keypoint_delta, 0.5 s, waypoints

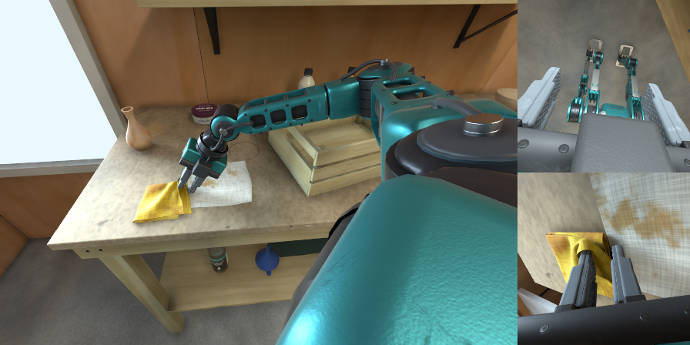R -181 406 410, -55 83 -3, 83 56 5, 21. L -311 192 34, 0 100 0, 63 0 77, 94. Camera 437, 0 67 75, 100 0 0

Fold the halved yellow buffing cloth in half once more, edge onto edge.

R485455497524522501538515501 L500500500
